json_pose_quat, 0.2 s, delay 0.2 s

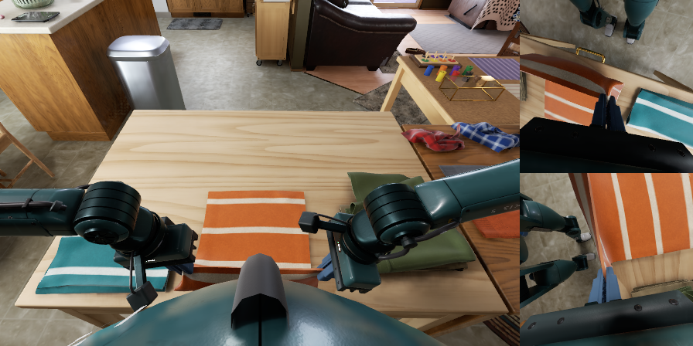R 281 -120 953, 1 24 -97, 100 -1 1, 3. L 288 140 959, 5 -21 -98, -4 98 -22, 4. Base. Head 0 48. Camera 108 0 1421, 67 0 -74, 0 -100 0
{"right": {"position": [0.281, -0.120, 0.953], "rotation": [0.082, -0.706, -0.698, -0.087], "gripper": 0.003}, "left": {"position": [0.288, 0.140, 0.959], "rotation": [0.024, -0.021, 0.994, -0.108], "gripper": 0.004}, "base": [0.000, 0.000, 0.000], "head": [0.001, 0.837]}

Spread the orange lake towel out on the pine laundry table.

{"right": {"position": [0.299, -0.118, 0.924], "rotation": [0.113, -0.709, -0.694, -0.059], "gripper": 0.000}, "left": {"position": [0.310, 0.141, 0.929], "rotation": [0.038, -0.022, 0.994, -0.103], "gripper": 0.000}, "head": [0.002, 0.837]}
